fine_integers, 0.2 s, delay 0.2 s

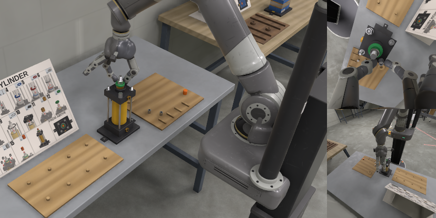R 621 2 219, -1 0 -100, 91 40 -1, 18, tips 0 -24 176, 30 123 158, 0 17 177, -30 123 159. Base. Camera -253 967 1101, 44 -65 -62, -78 -62 10
62078,244,21870,-17106,-26281,63,1797,0,-2384,17554,3034,12292,15802,0,1743,17716,-3034,12258,15889,0,0,0

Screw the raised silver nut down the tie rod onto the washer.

62011,280,21810,-4541,-31056,109,1252,0,-1892,17587,3034,12373,15815,0,1600,17827,-3034,12408,15739,0,-5,0
